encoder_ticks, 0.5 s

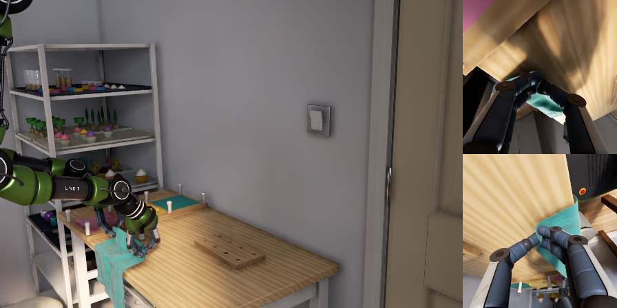R joints -12 -18 92 -16 -31 -129, 409 -129 822, 13 31 -94, -93 37 -1, 0, tips 0 -6 143, 12 5 145, -12 5 145. L joints -8 -15 86 60 -37 114, 410 78 821, 12 -30 -95, 77 -58 28, 0, tips 0 4 145, 12 -4 147, -12 -3 147. Torso joints 791. Base. Camera -136 -1302 1383, 59 78 -21, 80 -61 -3
1912,1846,3091,1863,1690,582,0,0,-6,143,12,5,145,-12,5,145,1959,1879,3023,2733,1629,3342,0,0,4,145,12,-4,147,-12,-3,147,791,0,0,2048

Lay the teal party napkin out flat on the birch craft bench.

1921,1874,3069,1880,1678,559,0,0,-1,141,12,1,143,-12,0,143,1969,1908,3001,2722,1611,3354,0,0,-7,140,12,6,142,-12,6,143,791,0,0,2048
